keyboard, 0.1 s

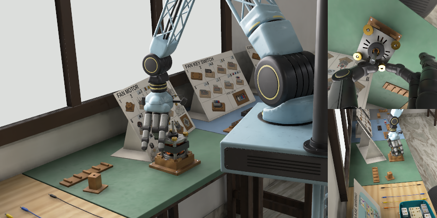R -43 605 1678, -1 100 0, -27 0 -96, 14, tips 0 -21 158, 30 104 172, 0 16 160, -30 108 170. Base. Camera 1524, -2 29 96, 100 6 0

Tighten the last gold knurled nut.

> f1 x14 index 0 -2 1
